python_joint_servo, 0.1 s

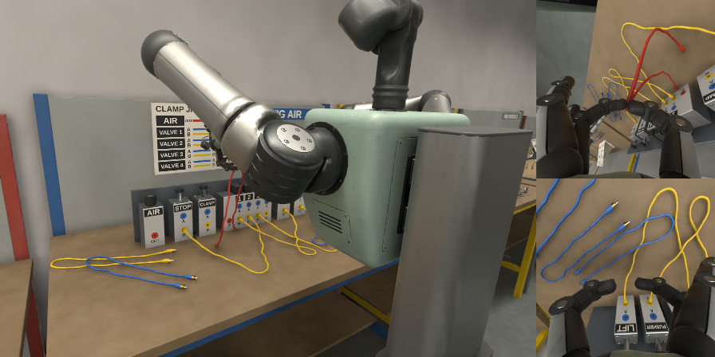R joints 127 58 -128 110 -76 12 47, 505 -359 178, 7 0 -100, -1 100 0, 24, tips 0 -22 129, 23 101 130, 0 20 131, -23 101 131. L joints 126 21 -123 82 -59 60 3, 550 65 303, -27 -37 -89, 85 34 -40, 0, tips 0 11 130, 23 -78 145, 0 -5 134, -23 -77 145. Torso joints 762. Base. Camera -330 537 527, 80 -55 -25, -55 -83 4
right.servo_j([2.209, 1.017, -2.227, 1.923, -1.318, 0.209, 0.825])
right.gripper.move(0.024)
right.move_thumb(0.000, -0.022, 0.129)
right.move_index(0.023, 0.101, 0.130)
right.move_middle(0.000, 0.020, 0.131)
right.move_ring(-0.023, 0.101, 0.131)
left.servo_j([2.193, 0.371, -2.147, 1.432, -1.027, 1.041, 0.054])
left.gripper.move(0.000)
left.move_thumb(0.000, 0.011, 0.130)
left.move_index(0.023, -0.078, 0.145)
left.move_middle(0.000, -0.005, 0.134)
left.move_ring(-0.023, -0.077, 0.145)
torso.move(0.762)
base.move(0.000, 0.000, 0.000)

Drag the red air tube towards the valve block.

right.move_thumb(0.000, -0.021, 0.129)
right.move_index(0.023, 0.103, 0.130)
right.move_ring(-0.023, 0.103, 0.129)
left.servo_j([2.182, 0.421, -2.131, 1.560, -1.022, 0.953, 0.063])
left.move_thumb(0.000, 0.000, 0.123)
left.move_index(0.023, -0.077, 0.145)
left.move_middle(0.000, 0.014, 0.119)
left.move_ring(-0.023, -0.077, 0.146)
base.move(0.000, 0.000, -0.001)
